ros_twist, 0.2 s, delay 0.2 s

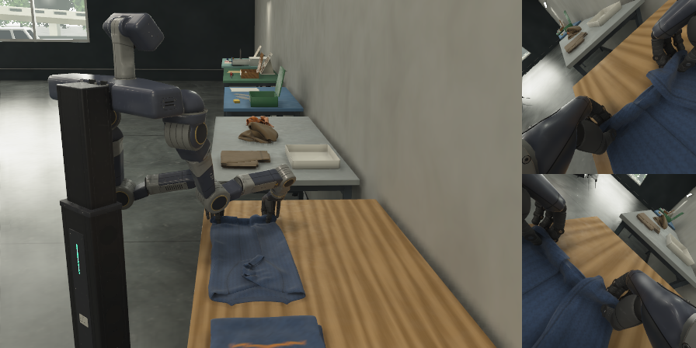R 569 -120 815, -6 1 -100, 54 84 -2, 6, tips 17 40 122, 22 61 125, 4 61 125, -13 58 122, -28 58 109. L 434 14 815, 2 -7 -100, -84 -54 2, 2, tips 17 -44 121, 22 -61 125, 4 -59 125, -13 -56 121, -28 -57 109. Base. Camera -944 -1374 1572, 73 62 -28, 65 -76 1

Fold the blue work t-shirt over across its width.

right_twist: {linear: {x: -0.012, y: -0.019, z: 0.051}, angular: {x: 0.01, y: -0.04, z: 0.00}}
right_gripper: {position: 0.000}
right_thumb: {thumb_x: -0.002, thumb_y: 0.007, thumb_z: -0.003}
right_index: {index_x: 0.000, index_y: 0.000, index_z: 0.000}
right_middle: {middle_x: 0.000, middle_y: 0.000, middle_z: 0.000}
right_ring: {ring_x: 0.000, ring_y: 0.000, ring_z: 0.000}
right_little: {little_x: 0.000, little_y: 0.000, little_z: 0.000}
left_twist: {linear: {x: -0.014, y: -0.013, z: 0.052}, angular: {x: 0.00, y: 0.00, z: 0.00}}
left_gripper: {position: 0.000}
left_thumb: {thumb_x: 0.000, thumb_y: 0.000, thumb_z: 0.000}
left_index: {index_x: 0.000, index_y: 0.000, index_z: 0.000}
left_middle: {middle_x: 0.000, middle_y: 0.000, middle_z: 0.000}
left_ring: {ring_x: 0.000, ring_y: 0.000, ring_z: 0.000}
left_little: {little_x: -0.001, little_y: 0.009, little_z: 0.000}
cmd_vel: {linear: {x: 0.000, y: 0.000}, angular: {z: 0.00}}
